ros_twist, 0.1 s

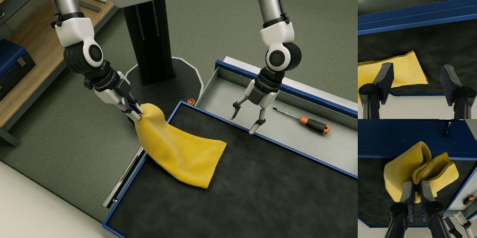R 665 -156 1092, 28 33 -90, -76 65 0, 7. L 762 137 1037, 26 -47 -84, 86 51 -1, 60. Camera 1087 -117 1766, -47 9 -88, 28 96 -5

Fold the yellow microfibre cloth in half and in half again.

right_twist: {linear: {x: 0.000, y: 0.000, z: 0.000}, angular: {x: 0.00, y: 0.00, z: 0.00}}
right_gripper: {position: 0.007}
left_twist: {linear: {x: 0.047, y: -0.114, z: -0.029}, angular: {x: 0.27, y: 0.15, z: 0.64}}
left_gripper: {position: 0.051}
